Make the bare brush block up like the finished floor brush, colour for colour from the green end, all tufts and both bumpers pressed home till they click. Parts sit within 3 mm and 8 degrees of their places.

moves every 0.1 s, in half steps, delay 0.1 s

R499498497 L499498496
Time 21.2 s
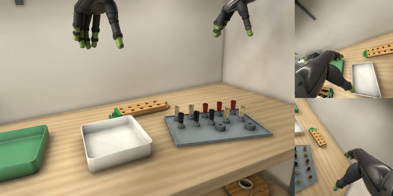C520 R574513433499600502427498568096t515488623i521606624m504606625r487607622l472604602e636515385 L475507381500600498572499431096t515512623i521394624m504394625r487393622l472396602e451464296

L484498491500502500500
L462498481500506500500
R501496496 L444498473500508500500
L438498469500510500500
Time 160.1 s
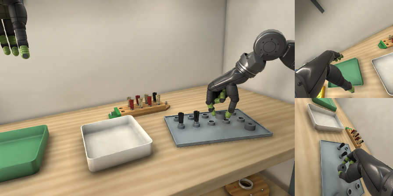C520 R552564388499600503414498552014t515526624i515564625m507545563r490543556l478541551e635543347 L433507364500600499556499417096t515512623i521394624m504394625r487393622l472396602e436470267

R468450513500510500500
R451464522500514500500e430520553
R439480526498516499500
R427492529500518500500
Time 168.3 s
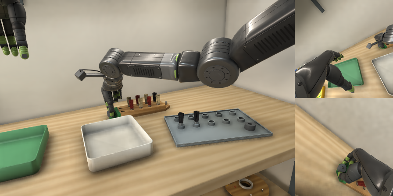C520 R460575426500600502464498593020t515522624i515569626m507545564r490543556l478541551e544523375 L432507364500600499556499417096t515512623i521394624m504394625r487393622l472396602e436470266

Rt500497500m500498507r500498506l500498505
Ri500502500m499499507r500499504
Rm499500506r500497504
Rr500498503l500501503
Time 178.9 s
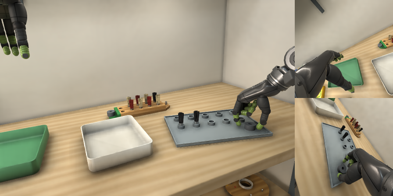C520 R573576386499600502417498556026t515519624i515575626m506543574r490540566l479540559e638543317 L433507364500600499556499417096t515512623i521394624m504394625r487393622l472396602e436470267

Rt500505500i500494500
hold
R500498500t500505500i500494500
Rt500504500i500494500
Rt500504500i500494500
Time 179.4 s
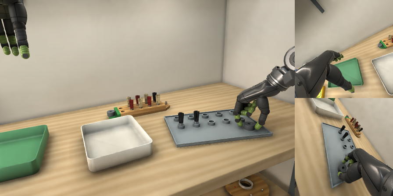C520 R573576386499600502417498556017t515524624i515569626m506543574r490540566l479540559e638543317 L433507364500600499556499417096t515512623i521394624m504394625r487393622l472396602e436470267

Rt500504500i500493500
Rt500504499i500494498
Rt501511497i502487496m500500498r500500497l500500498
Rt502519494i503481493m500500497
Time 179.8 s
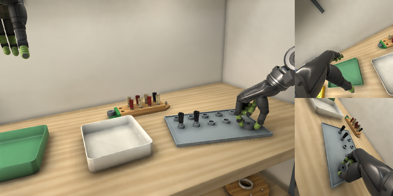C520 R573576386499600502417498556015t515525625i515565626m506543574r490540566l479540559e638543317 L433507364500600499556499417096t515512623i521394624m504394625r487393622l472396602e436470267

Rt502521494r500500497l501500497
Rt502521494i503480493m500500497r500500497
Rm500500497r500500497l501501498
Rm500500497r500500497l500500498
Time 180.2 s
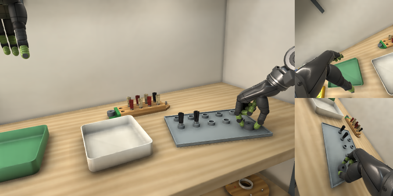C520 R573576387499600502417498556013t515526624i515564625m506544570r490540562l479540556e638543317 L433507364500600499556499417096t515512623i521394624m504394625r487393622l472396602e436470267

Rm500500497r500500497l500500498
hold
Rm500500497r500501497l500501498
R500496500
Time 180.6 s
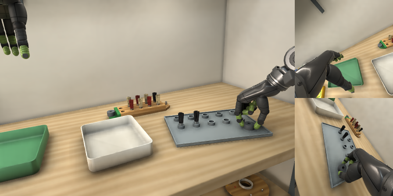C520 R573576386499600502417498556013t515526624i515564625m506544566r490540558l479540553e638543317 L433507364500600499556499417096t515512623i521394624m504394625r487393622l472396602e436470267

R500492500m500500497l500501498
R500484500
R500478500m500501498r499501499l500501499
R497472501
